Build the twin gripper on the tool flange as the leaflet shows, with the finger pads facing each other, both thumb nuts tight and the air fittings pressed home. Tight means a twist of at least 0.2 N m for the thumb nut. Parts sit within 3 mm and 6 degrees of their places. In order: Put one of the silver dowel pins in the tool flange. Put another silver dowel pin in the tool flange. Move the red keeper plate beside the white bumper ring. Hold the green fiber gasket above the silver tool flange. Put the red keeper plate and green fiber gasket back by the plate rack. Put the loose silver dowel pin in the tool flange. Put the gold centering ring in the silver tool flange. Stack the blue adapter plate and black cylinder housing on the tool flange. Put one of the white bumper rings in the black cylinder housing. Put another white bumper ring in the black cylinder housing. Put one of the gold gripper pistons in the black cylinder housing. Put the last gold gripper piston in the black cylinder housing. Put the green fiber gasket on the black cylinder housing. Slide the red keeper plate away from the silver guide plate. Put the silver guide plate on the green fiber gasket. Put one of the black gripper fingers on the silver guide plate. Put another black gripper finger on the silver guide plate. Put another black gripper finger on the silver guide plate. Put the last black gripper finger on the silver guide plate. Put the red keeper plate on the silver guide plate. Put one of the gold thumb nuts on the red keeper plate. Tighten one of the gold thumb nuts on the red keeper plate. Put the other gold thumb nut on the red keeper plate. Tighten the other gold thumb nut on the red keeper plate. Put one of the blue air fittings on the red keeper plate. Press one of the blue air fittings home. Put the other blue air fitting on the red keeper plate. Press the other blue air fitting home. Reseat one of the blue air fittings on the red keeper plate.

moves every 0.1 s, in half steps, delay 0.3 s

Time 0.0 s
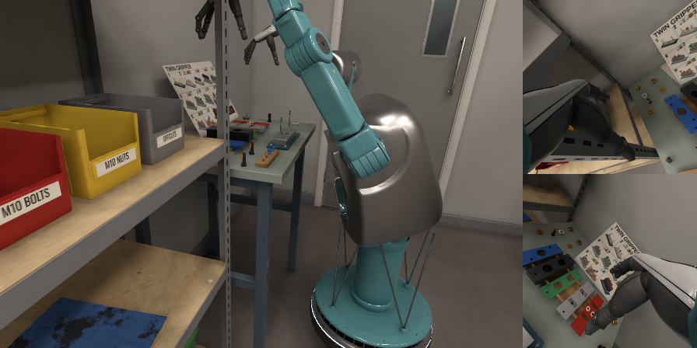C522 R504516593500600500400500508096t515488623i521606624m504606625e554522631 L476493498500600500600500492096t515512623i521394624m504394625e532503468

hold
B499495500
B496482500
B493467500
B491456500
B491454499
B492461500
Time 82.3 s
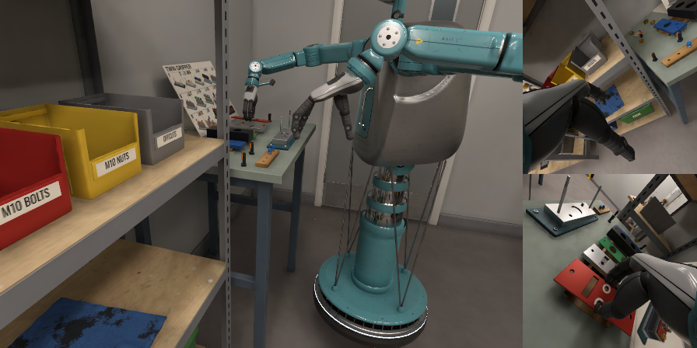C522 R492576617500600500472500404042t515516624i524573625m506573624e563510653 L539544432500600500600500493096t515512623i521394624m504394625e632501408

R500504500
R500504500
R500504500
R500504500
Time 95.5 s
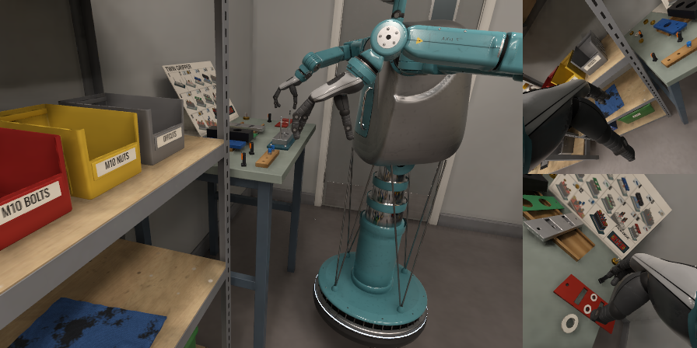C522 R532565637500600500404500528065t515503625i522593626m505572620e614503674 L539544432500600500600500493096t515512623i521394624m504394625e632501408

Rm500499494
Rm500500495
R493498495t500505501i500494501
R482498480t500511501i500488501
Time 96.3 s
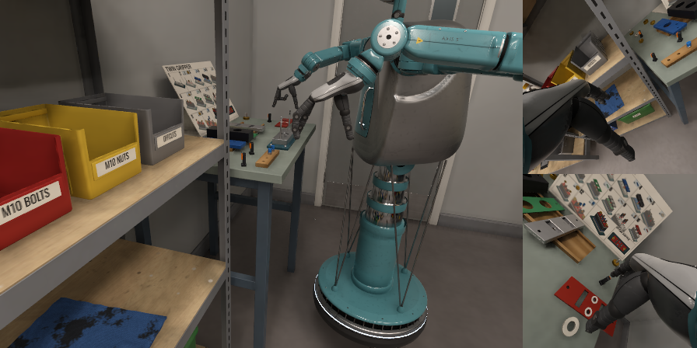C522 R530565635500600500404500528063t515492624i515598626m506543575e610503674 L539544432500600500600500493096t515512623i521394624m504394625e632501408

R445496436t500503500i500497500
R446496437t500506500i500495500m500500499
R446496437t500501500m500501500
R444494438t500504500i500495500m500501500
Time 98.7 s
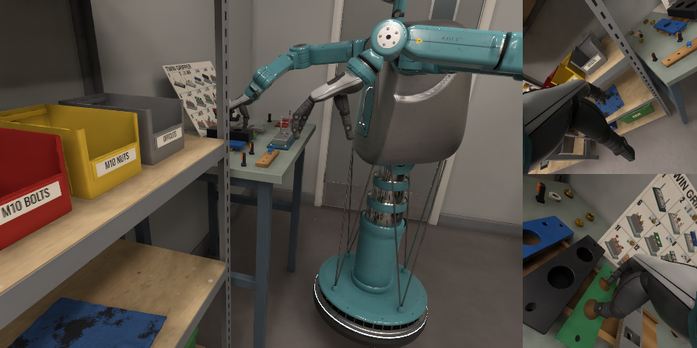C522 R480578576500600500405500531028t515517624i515577625m506543574e545510626 L539544432500600500600500493096t515512623i521394624m504394625e632500408

R500512500
R501514502e499500498
R501512502
R501510502
R502510504
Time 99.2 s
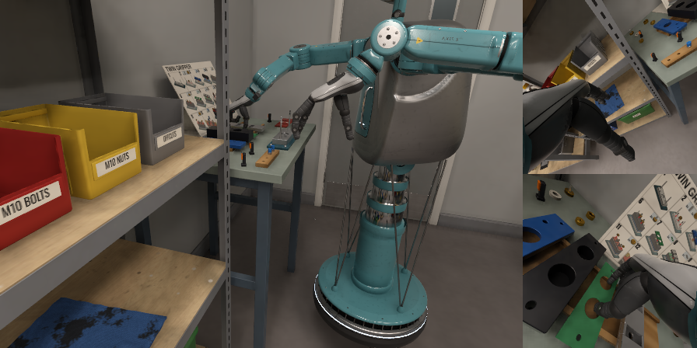C522 R480579576500600500405500531028t515517624i515577625m506543574e545511626 L539544432500600500600500493096t515512623i521394624m504394625e632500408

R501506506
R502502508
R502500508
R503500510
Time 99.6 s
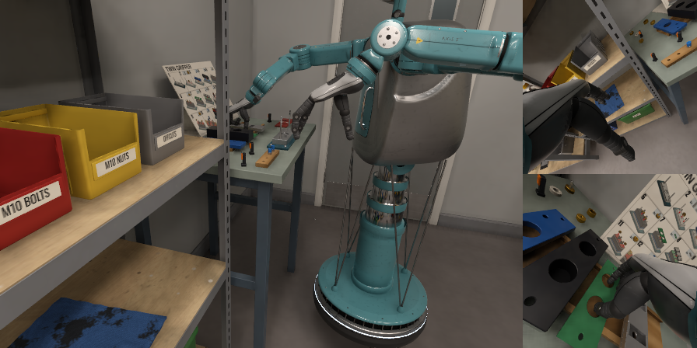C522 R480581576500600500405500531028t515517624i515577625m506543574e545512626 L539544432500600500600500493096t515512623i521394624m504394625e632501408

R503500510
R503500507
R503500507
R502500508
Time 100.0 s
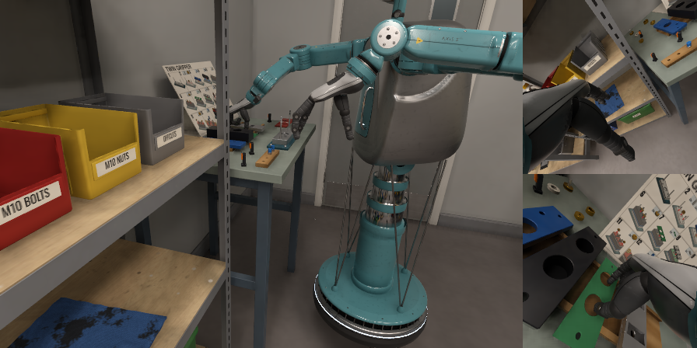C522 R481582578500600500405500531028t515517624i515577625m506543574e546512627 L539544432500600500600500493096t515512623i521394624m504394625e632501408

R502496504
R500492500
R499484498500496500500
R499476498500490500500
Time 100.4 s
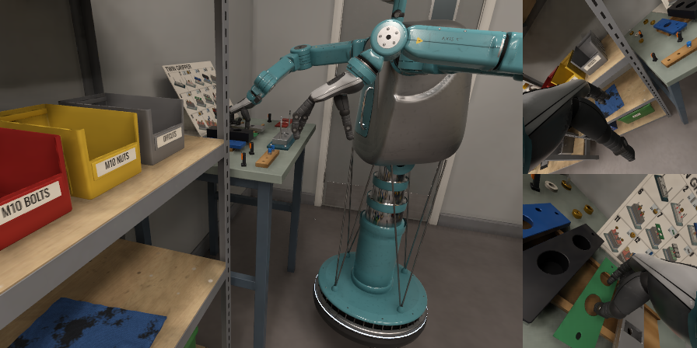C522 R481582580500600500405500531028t515517624i515577625m506543574e547512629 L539544432500600500600500493096t515512623i521394624m504394625e632501408

R499466498500482500500
R499458498500478500500
R500454500500476500500e508468521
R500458500500476500500
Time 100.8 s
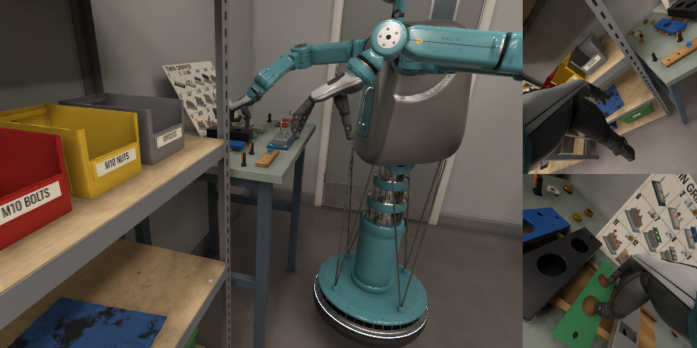C522 R481578580500600500404500528028t515517624i515577625m506543574e547510630 L539544432500600500600500493096t515512623i521394624m504394625e632501408

R500474500500486500500
R500490500
hold
hold
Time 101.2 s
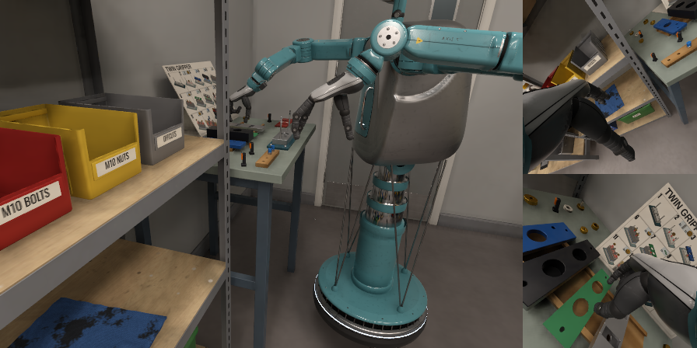C522 R481569580499600501401499511028t515517624i515577625m506543574e549504635 L539544432500600500600500493096t515512623i521394624m504394625e632501408

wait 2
Rt500499501i500502501
Rt500493501i501509501m499501511
Rt500486501i503517501m498513533
Rt500478500i505524499m498544548
Rt500481499i505518499m499558539
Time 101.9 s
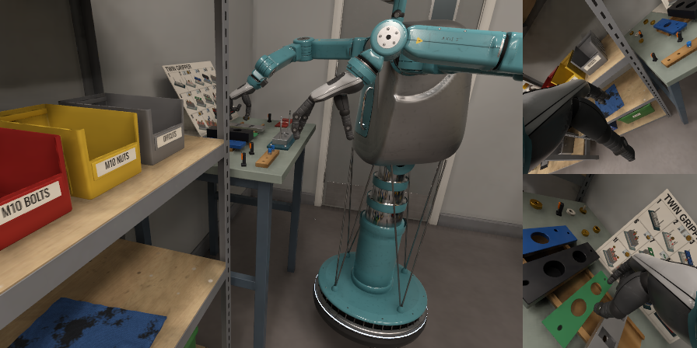C522 R481568580500600500400499509031t515515625i515579626m506543576e549504635 L539544432500600500600500493096t515512623i521394624m504394625e632501408

Rt500486498m500551518
Rt500492498i501505499m500523503
Rm500510500
Rm500504500
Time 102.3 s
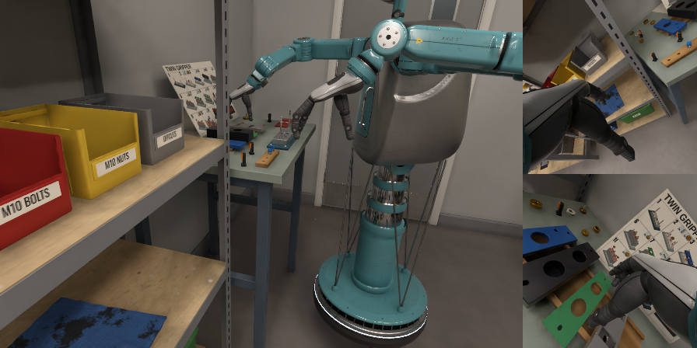C522 R481568580500600500400500509086t515494625i520602625m504589625e549504635 L539544432500600500600500493096t515512623i521394624m504394625e632501408

hold
hold
Li501500500
Li502500500m501500500
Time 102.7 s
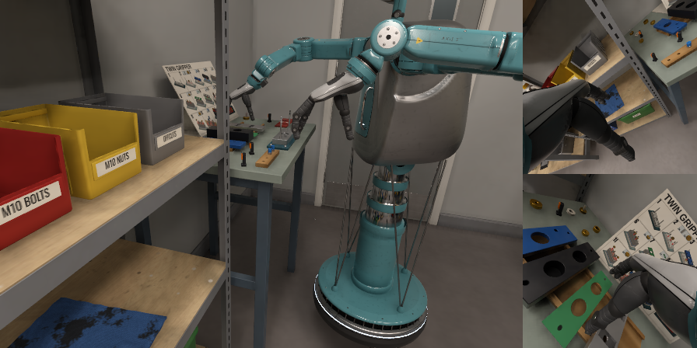C522 R481568580500600500400499509096t515488623i521604625m504606626e549504635 L539544432500600500600500493096t515512623i521394624m504394625e632501408

Lm502500500
Li502500500
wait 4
R500500500500494500500t500505502i500495501m500495500 L495498509503496496500t500495501i500508501m500506500
R500500500500488500500t500510502i500489501m500489500 L491496518507492492500t500490501i500514501m500511500
R499500498500482500500t500511501i500490500m500489500 L484494527511488486500t500488501i500514501m500512500
R501500497499478498500t500512500m500489500 L481494534515484481500t500487500i500511500m500512500
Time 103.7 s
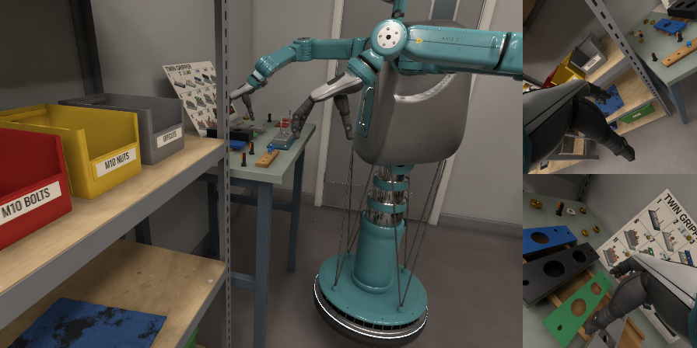C522 R481568580500600500400499509096t515488623i521604625m504606626e549504635 L539544432500600500600500493096t515512623i524395624m506394625e632501408

R501500497499476498500i500494499m500489500 L478494537517482481500t500488500i500511500m500512500
R499500498500474500500i500496500m500495500 L478492537515482481500t500488500i500511500m500512500
R499498498500474500500t500503498i500495500m500495500 L480492536515482481500t500487500i500511500m500512500
R499498498498476501500i500497500 L480494536515484481500t500488500i500505500m500512500
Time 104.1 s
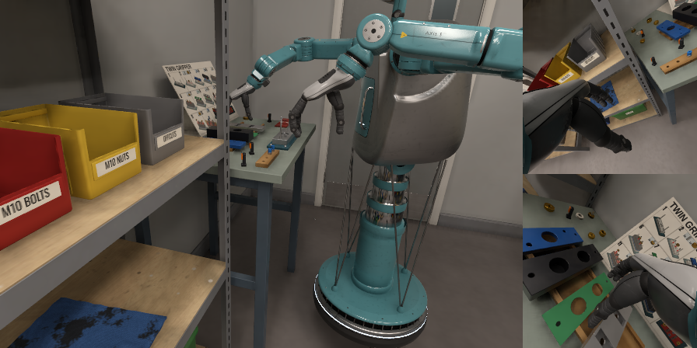C522 R481568579500600500400500494076t515502627i521592625m504593626e550504638 L536542438511599510599489503073t515498624i524411626m506408625e619499404

R499498498498476501500t500501500i501500500m500499500 L480494536515484481500i500505500m500505500
R500500500500474500500t500507500i500495500m500497499e503492507 L480492536515482481500t500498500i500504500m500505500
R499500498500474500500t500502500i500499500m500499500 L480494536517482481500t500502500i500501500m500501500
R499498498500476500500t500506500i500496500m500498500 L480494536517482481500t500495499i500504499m500505499
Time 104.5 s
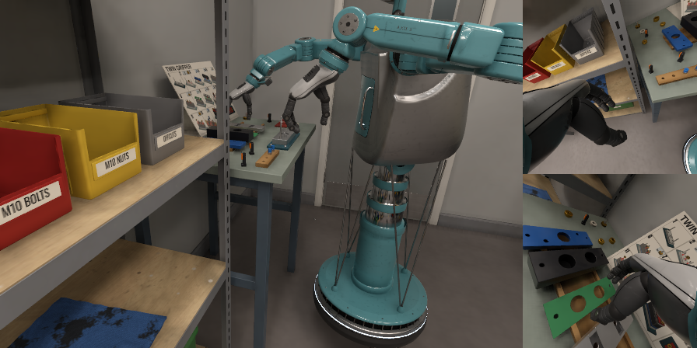C522 R481568579500600500403500478066t515506624i521587625m504587626e551504639 L532541446521595522596475512048t515485624i524422626m506421625e609499403

R501498497500476500500t500499500i500501500m500501500 L482494535515482481500t500499500i500501500m501501500
R501500497500474500500 L482494535515482481500t500496500i500503500m500502500
R499500498500474500500m500501500 L480496536516482483500t500501500i500499500m500499500
R499498498500476500500 L481496538516482483500m500499500
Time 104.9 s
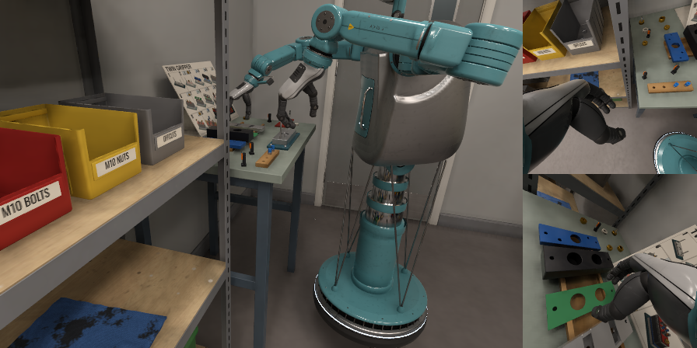C522 R481568579500600500409500459060t515510624i521584626m504585625e552503640 L528539454531587538589460521042t515482624i524425626m506426625e597500403

R502498499500476500500 L481496538517484481500
R502500499500474500500 L481496538517484481500
R500500500500474500500 L484498541515482481500
R499500498500476500500 L488500544515482481500
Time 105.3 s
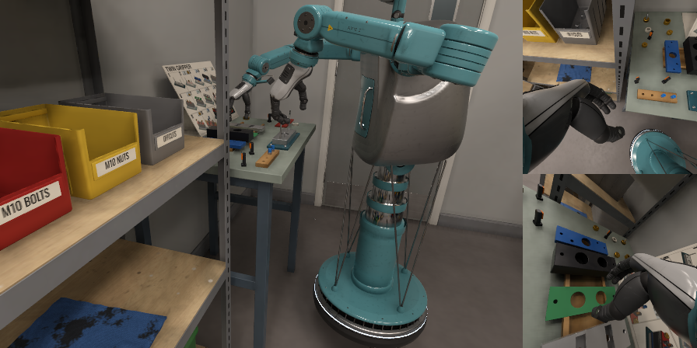C522 R481567578500600500418500443062t515509624i521585626m504586625e552503641 L524538463536577552579445526039t515480624i524427625m506427625e588501405

R501500497500476500500 L492502548515482481500
R501500497500474500500 L496504553515482481500e476498509
R499498498500474500500 L500506555515482481500
R499500498500476500500 L500504555518482482500
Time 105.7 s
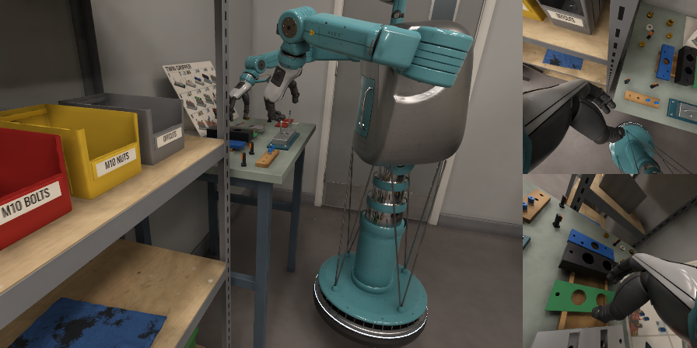C522 R481567578499600500432500427062t515509624i521585626m504586625e552506640 L521537474539563568565429528040t515481624i524426625m506426625e578502408

R499500498500476500500 L499506554517482481500
R499500498500476500500 L497504555515482481500
R500508500500478500500 L499506554515482481500
R500518500500484500500 L500508555517482481500
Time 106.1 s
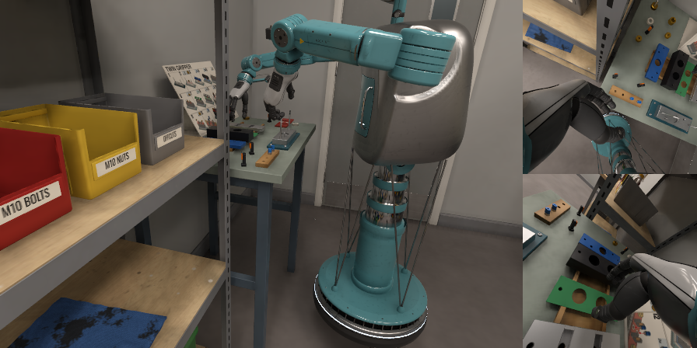C522 R481567577499600500445500416062t515509624i521585626m504586625e551508638 L520537485537550578552419527040t515481624i524426625m506426625e574502410

R500524500500486500500 L500506555517482481500
R500526500500488500500 L500506555515482481500
R500526500502488499500 L500506555516482483500
R500526500500490500500 L500506555516482483500
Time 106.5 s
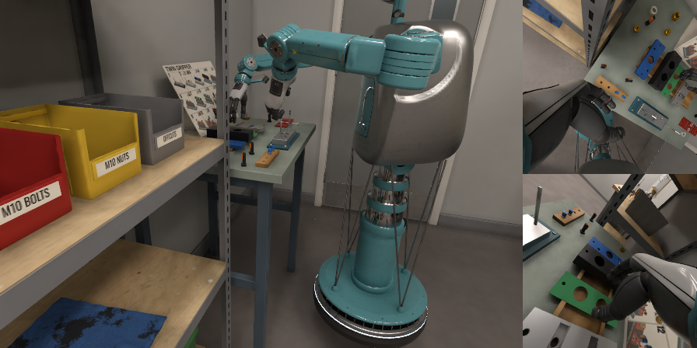C522 R481569577499600500459500409062t515509624i521585626m504586625e550512636 L520538497532535588536409522040t515481624i524426625m506426625e569504412

R500522500500492500500 L499504554517482481500
R500516500500494500500 L500504555517482481500e480508514
R500506500500496500500e496496495 L500506555515482481500
L501506553515484481500
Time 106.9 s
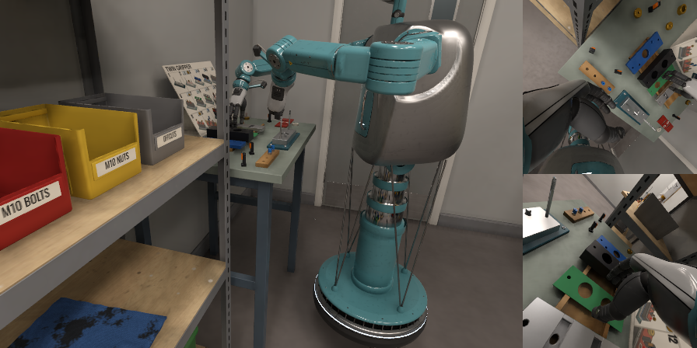C522 R481574577500600500468500405062t515509624i521585626m504586625e549516633 L519539510523519595521403515040t515481624i524426625m506426625e565507415

R499500498 L500504542513486485500
L501502530508490489500
L502502517505494496500
L500502504502498499500
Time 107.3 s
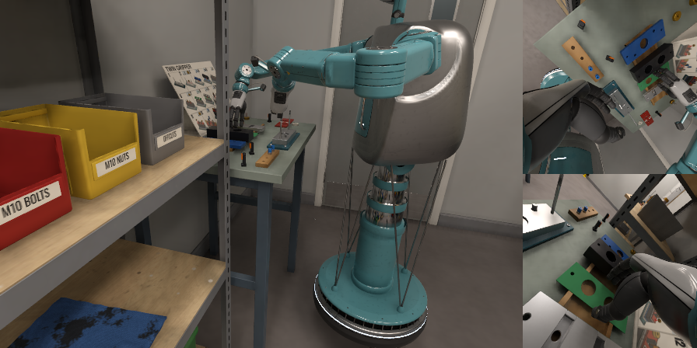C522 R481576577500600500471500404061t515509624i521585626m504585625e548516632 L519539522513505599505400504040t515481624i524426625m506426625e560510419

Rm499502500 L499500498
Rm499503500
hold
Rm500504500
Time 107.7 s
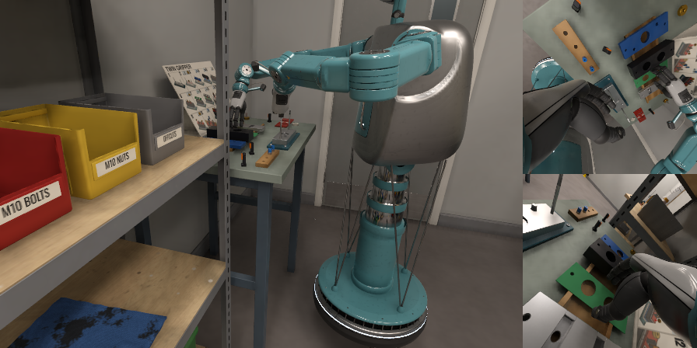C522 R481576577500600500470500404061t515509624i521585626m504584625e548516632 L519539527508500600500400500040t515481624i524426625m506426625e558511420

hold
L499500498
hold
Rm500504500
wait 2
R499506498
R498512501
R498516501
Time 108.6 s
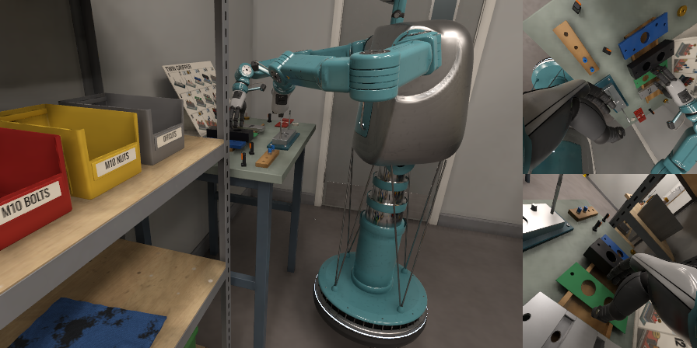C522 R481576577500600500470500404062t515509624i521585626m504586625e548516632 L519539526508500600500400500040t515481624i524426625m506426625e558511420

R500516500
R500514500m500502501
R500512500
R500510500m500501500
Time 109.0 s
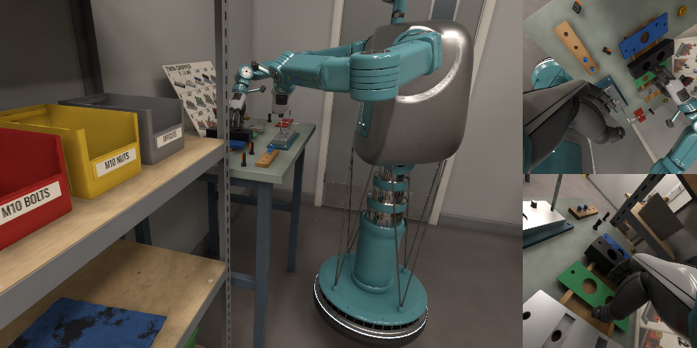C522 R481579577500600499470499405062t515509624i521585626m504587625e548517631 L519539526508500600500400500040t515481624i524426625m506426625e558511420

R500510500
R500510500
R499510498m500501500
hold
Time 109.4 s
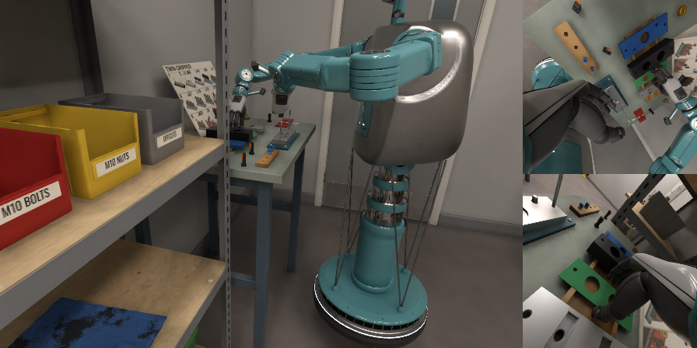C522 R481581578500600499470499404062t515509624i521585626m504587626e548518631 L519539526508500600500400500040t515481624i524426625m506426625e558511420

hold
hold
Rt500503500i500498500m500498500
Rt500505500i500495500m500495500
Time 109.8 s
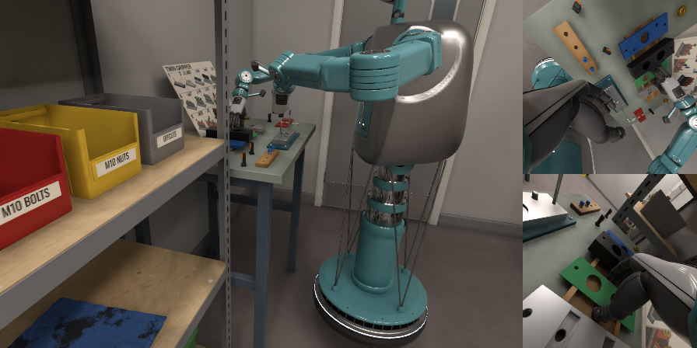C522 R481582578500600499470499405062t515509624i521585626m504586626e548519630 L519539526508500600500400500040t515481624i524426625m506426625e558511420

hold
Rt500504500i500495500m500495500
Rt500499500i500499500m500495500
Rm500495500
Rt500503500i500498500m500500499
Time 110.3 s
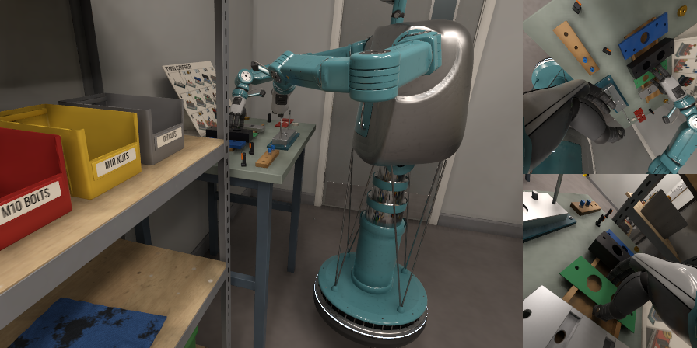C522 R481582577500600500470499404054t515512624i521581626m504582626e548519630 L519539526508500600500400500040t515481624i524426625m506426625e558511420

Rt500509499i500496499m500500499
hold
Ri500496500m500498500
Ri500495500m500497500
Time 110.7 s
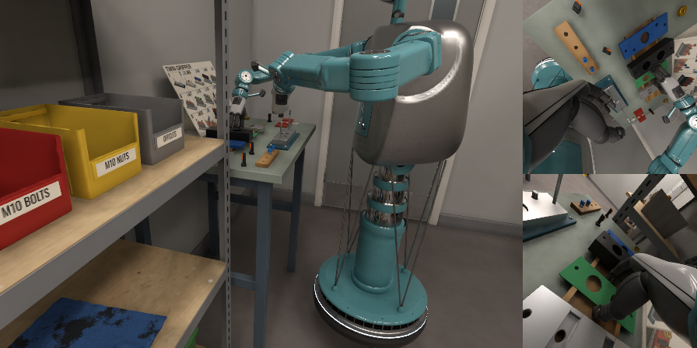C522 R481582577500600500470500404054t515511624i521580626m504580625e548519630 L519539526508500600500400500040t515481624i524426625m506426625e558511420

Rt500506500
hold
hold
R500498500t500506500i500496500m500496500
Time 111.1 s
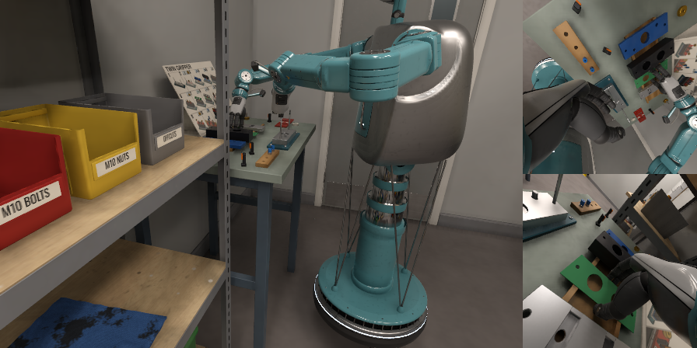C522 R481582577500600500470500404051t515513624i521580625m504580625e548519630 L519539526508500600500400500040t515481624i524426625m506426625e558511420

R500494500i500496500
R500492500i500495500
R500490500t500506499i500495499m500497499
R500484500t501507499i500495500m500497500
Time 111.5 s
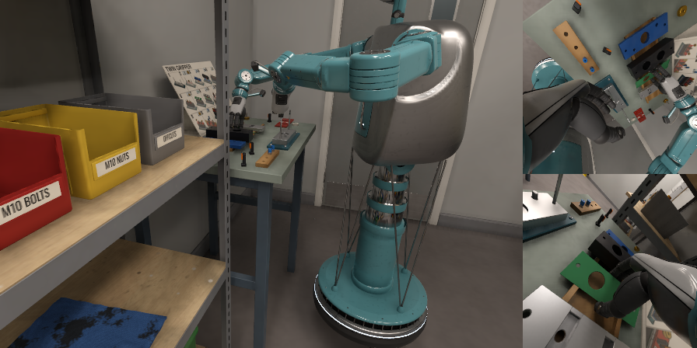C522 R481582577500600500470500404043t515518624i521576625m504576625e548519630 L519539526508500600500400500040t515481624i524426625m506426625e558511420

R501476502i500496500m500497500
R501470502t500504500i500497500m500498500
R500470500t500503500i500497500m500497500
R499470498t499501500i500497500m500496500
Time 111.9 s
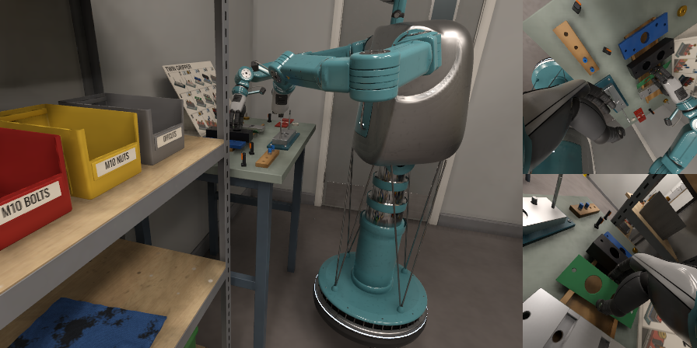C522 R481578578500600500470500404032t516524624i521571625m504572625e548517631 L519539526508500600500400500040t515481624i524426625m506426625e558511420

R499472498t499502501i500496501
R500484500i500496500m500496500
Rt500503500i500495500m500496500
Rt500505500i500494500m500496501
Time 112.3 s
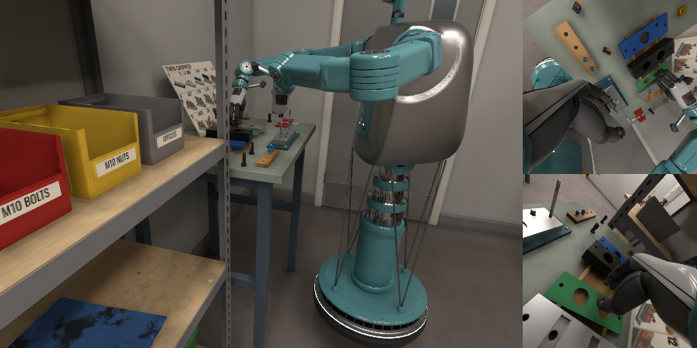C522 R481572577500600500470500404027t515526624i521568625m504569625e548515632 L519539526508500600500400500040t515481624i524426625m506426625e558511420

Rt500505500i500495500m500496500
Ri500495500m500495500
Rt500504500i500494500m500495500
Rt500505500i500495500m500495500
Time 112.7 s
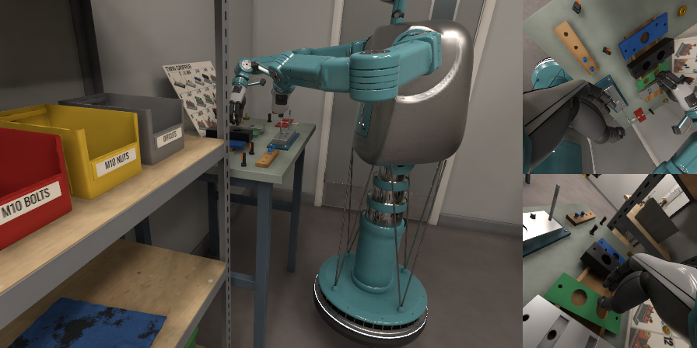C522 R481571578500600500470500404018t515530624i521562626m504565625e548514632 L519539526508500600500400500040t515481624i524426625m506426625e558511420

Rt500505500i500494500m500495500
Rt500505500i500494500m500495500
Rt500505500m500495500
R500498500500504500500t500505500m500495500
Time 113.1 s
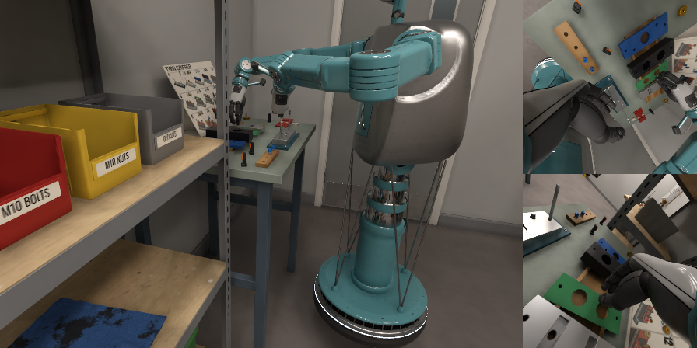C522 R481571578500600500470500404006t515536625i521555626m504558625e548514632 L519539526508500600500400500040t515481624i524426625m506426625e558511420

R501496502500510500500t500502500i500498499m500499500
R501494502500518500500t500505498i500496498m500498499
R499494503500524500500t501508498i499494498m500498499e508480521
R500492504500530500500t501507497
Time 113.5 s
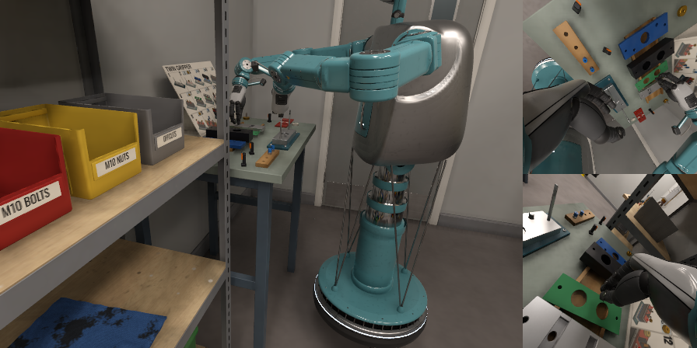C522 R481571577500600500468500405000t515540625i521552626m504553626e548514633 L519539526508500600500400500040t515481624i524426625m506426625e558511420

R500492504500532500500t501506498i499495498
R502492504500530500500
R500492504500530500500
R500492504500532500500
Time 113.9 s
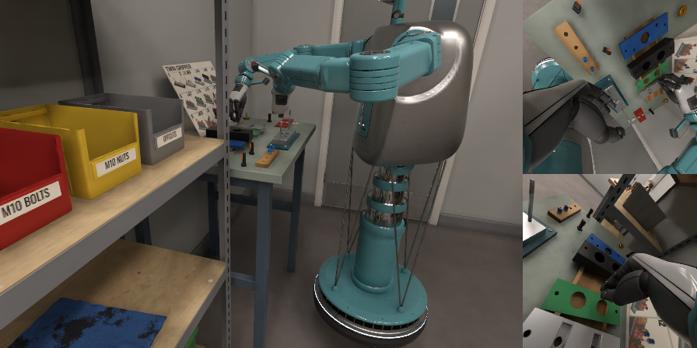C522 R481570578500600500450500413000t515542624i521551626m504551625e550510637 L519539526508500600500400500040t515481624i524426625m506426625e558511420

R500492504500532500500
R499492503500528500500
R499494503500522500500
R501496502500514500500
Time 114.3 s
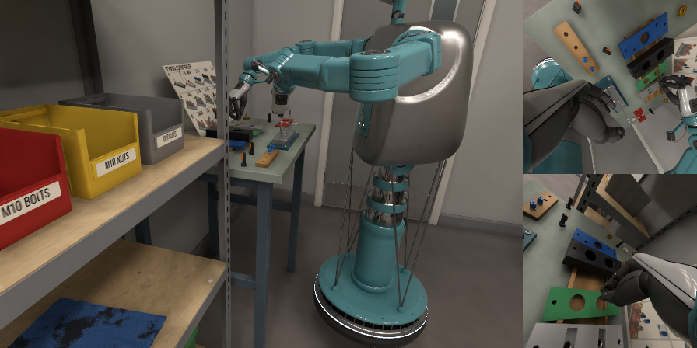C522 R481568579500600500429500429000t514540624i521549625m504551625e552505641 L519539526508500600500400500040t515481624i524426625m506426625e558511420

hold
hold
hold
Rt501506499i500501500m500499499
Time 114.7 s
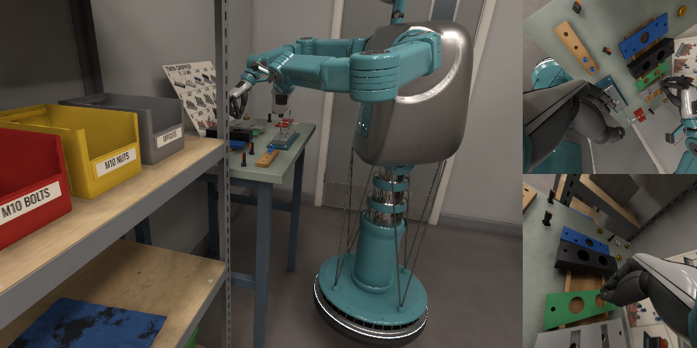C522 R481567580500600500422500437000t514540624i521549625m504551625e552503641 L519539526508500600500400500040t515481624i524426625m506426625e558511420

Rt501493502i500511503m500495494
Rt501477503i499534504m501487475
Rt501463502i497549501m502490459
Rt501456498i496546497m502497461
Ri496530495
Rt500480496i497515496m500503492
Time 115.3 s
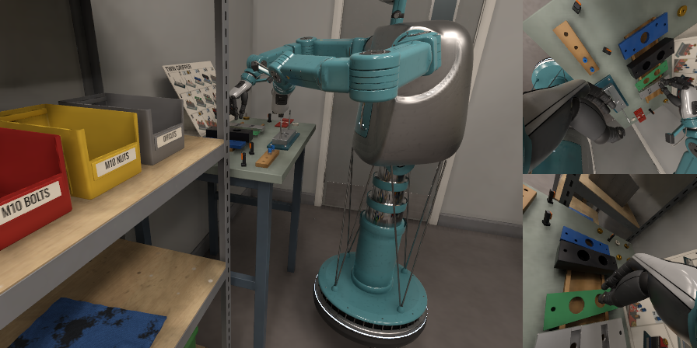C522 R481567580500600500422500437010t515528627i520566629m505541609e552503641 L519539526508500600500400500040t515481624i524426625m506426625e558511420

Rm500502497
Rm500502497
Rm500502497
R500500500500504500500t500506501i500494501
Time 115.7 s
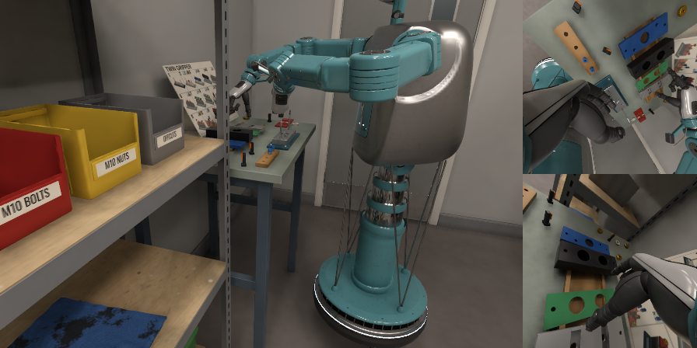C522 R481567580500600500422500437067t515490624i516604624m506542577e552503641 L519539526508500600500400500040t515481624i524426625m506426625e558511420

R500504500500510500500t500512501i500488501
R500508500500518500500t500516501i500488501e499490498
R501512502500526500500t500513500i500492499
R501514502500530500500t500512500i500492499
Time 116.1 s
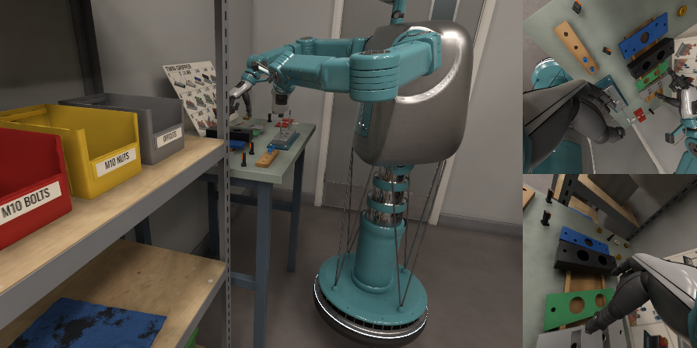C522 R481567580500600500421500439066t515491624i515600626m506544574e552503641 L519539526508500600500400500040t515481624i524426625m506426625e558511420

R501516502500532500500t500513500i500490500
R501514502500532500500t500514500i500488500
R500514500500532500500i500488500
R500514500500532500500t500502500i500497500
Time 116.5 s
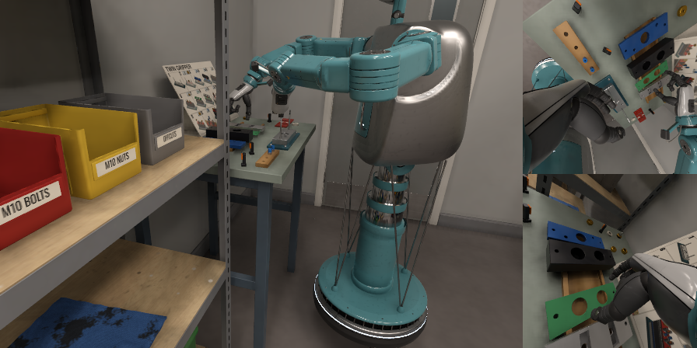C522 R481569580500600500410500456043t515508624i515587625m506544574e552502641 L519539526508500600500400500040t515481624i524426625m506426625e558511420

R500514500500532500500t500498500i500499500
R501512502500532500500t500502500i500497500e492504488
R501514502500530500500t500502500i500495500m500500499
R501514502501530502500t500501500i500498500m500499500
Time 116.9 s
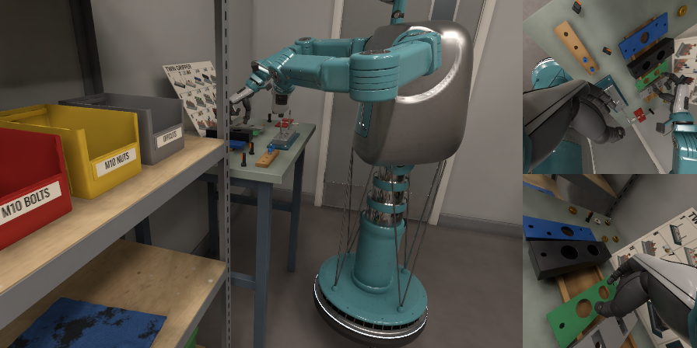C522 R481573580500600500402500479027t515518624i515576626m506544574e551504639 L519539526508500600500400500040t515481624i524426625m506426625e558511420

R501514502500532500500t500502500i500498500m500499500
R500512500500528500500i499500500m500500501
R500508500500522500500
R501506502500514500500
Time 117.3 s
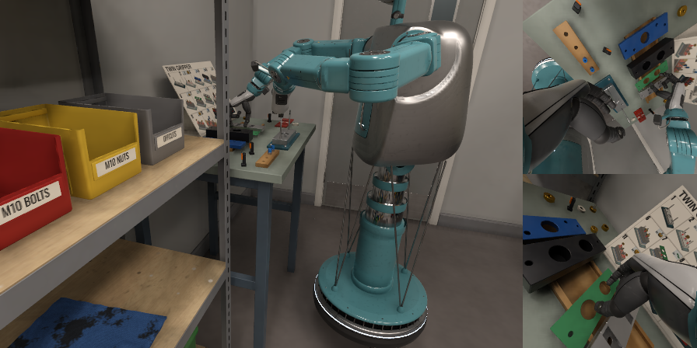C522 R481576581500600500400500502024t515519624i515573626m506543574e549506637 L519539526508500600500400500040t515481624i524426625m506426625e558511420

hold
hold
hold
R500510500
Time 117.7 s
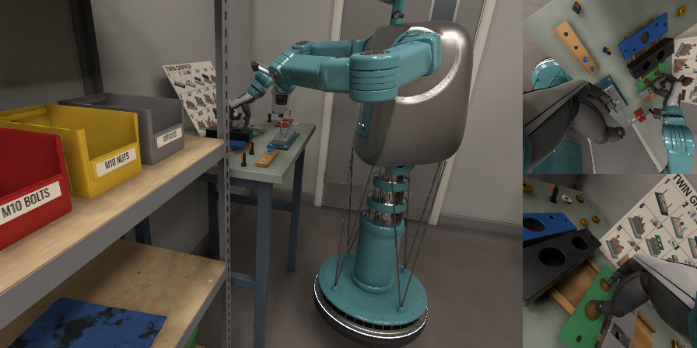C522 R481577581500600500401500517023t515520624i515573626m506543575e548508634 L519539526508500600500400500040t515481624i524426625m506426625e558511420

R500520500
R500522500
R500518500
R500514500
R500510500e499498494
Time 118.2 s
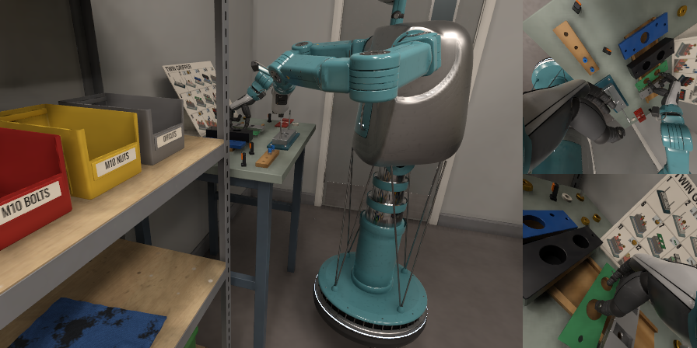C522 R481579581500600500401500516023t515520624i515573626m506543575e548509633 L519539526508500600500400500040t515481624i524426625m506426625e558511420

hold
hold
R500502500
hold
